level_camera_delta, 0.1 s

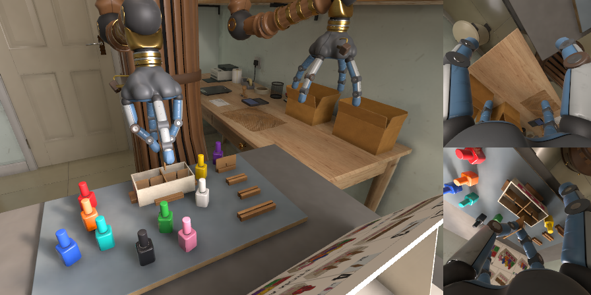R -142 289 525, 10 97 -24, 92 0 38, 0, tips 0 -8 178, 116 0 177, 0 8 178, -115 0 177. L 335 227 793, 0 100 -1, -79 -1 -61, 195, tips 0 110 179, 110 0 179, 0 -110 179, -110 0 179. Camera 445, 1 49 87, 100 -2 0

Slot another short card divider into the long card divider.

R471502500500491500500t500514491i500500500m500480486r500500499 L500500500
